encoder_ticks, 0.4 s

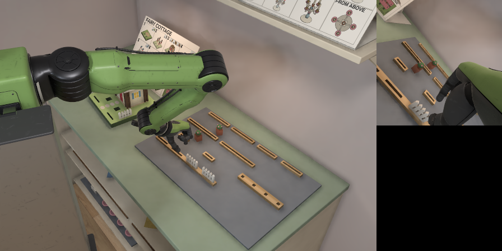R joints -66 83 126 -80 129, 204 -490 954, -12 -22 -97, 51 -85 13, 14, tips 15 26 125, 15 67 126, 6 44 74, -10 40 66. Torso joints 852. Base. Camera -711 -163 1859, 72 -27 -64, -35 -94 1
1299,2988,3480,1141,3513,14,15,26,125,15,67,126,6,44,74,-10,40,66,852,0,0,2048

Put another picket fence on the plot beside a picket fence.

1296,2978,3409,1207,3615,14,15,26,125,15,67,126,6,44,75,-10,40,66,852,0,0,2048
